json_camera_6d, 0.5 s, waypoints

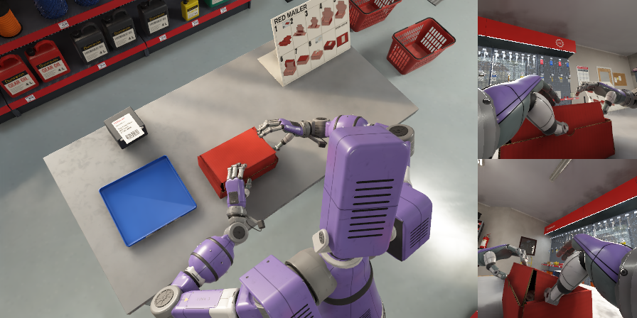R 106 -62 1267, -81 56 15, -52 -58 -63, 74, tips 16 4 123, 21 93 125, 4 93 125, -12 94 122. L 25 54 1213, 29 -51 81, 34 85 41, 46, tips 15 -16 125, 21 -77 126, 4 -78 126, -12 -79 122. Base. Camera 1235, 6 -43 -90
{"right": {"position": [0.106, -0.062, 1.267], "rotation": [0.268, 0.592, -0.760, -0.515, -0.579, -0.632], "gripper": 0.074, "thumb": [0.016, 0.004, 0.123], "index": [0.021, 0.093, 0.125], "middle": [0.004, 0.093, 0.125], "ring": [-0.012, 0.094, 0.122]}, "left": {"position": [0.025, 0.054, 1.213], "rotation": [0.894, -0.155, -0.421, 0.339, 0.849, 0.407], "gripper": 0.046, "thumb": [0.015, -0.016, 0.125], "index": [0.021, -0.077, 0.126], "middle": [0.004, -0.078, 0.126], "ring": [-0.012, -0.079, 0.122]}, "base": [0.000, 0.000, 0.000]}

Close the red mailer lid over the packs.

{"right": {"position": [0.116, -0.069, 1.267], "rotation": [0.266, 0.598, -0.756, -0.513, -0.576, -0.636], "gripper": 0.088, "thumb": [0.006, -0.010, 0.119], "index": [0.021, 0.094, 0.125], "middle": [0.004, 0.094, 0.125], "ring": [-0.012, 0.094, 0.122]}, "left": {"position": [0.027, 0.056, 1.217], "rotation": [0.892, -0.158, -0.423, 0.341, 0.850, 0.402], "gripper": 0.047, "thumb": [0.015, -0.017, 0.125], "index": [0.021, -0.077, 0.126], "middle": [0.004, -0.078, 0.125], "ring": [-0.012, -0.072, 0.120]}, "base": [0.000, 0.000, 0.000]}
